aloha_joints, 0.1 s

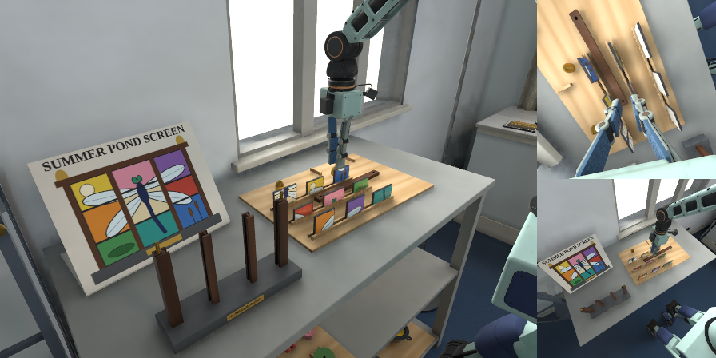R joints 28 39 18 97 -15 47 -73, 529 -130 137, -1 1 -100, -93 36 2, 22. Torso joints 380. Base. Camera 83 585 504, 62 -63 -46, -72 -69 -3
[0.488, 0.679, 0.312, 1.694, -0.256, 0.824, -1.270, 0.16, 0.380, 0.000, 0.000, 0.000]

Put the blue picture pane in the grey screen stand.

[0.544, 0.787, 0.323, 1.555, -0.306, 0.855, -1.444, 0.16, 0.380, 0.000, 0.000, 0.000]
